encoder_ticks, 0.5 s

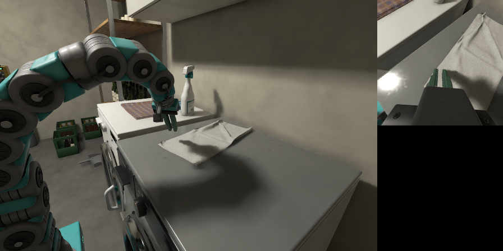R joints 4 1 7 15 9 31 -48, 524 -5 908, 38 35 -86, 68 -73 1, 10. Torso joints 214. Camera 233 -537 1155, 53 77 -37, 83 -56 2
2094,2062,2127,2223,2155,2403,1499,10,214

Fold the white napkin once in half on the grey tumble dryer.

2090,2056,2138,2224,2137,2422,1450,13,214
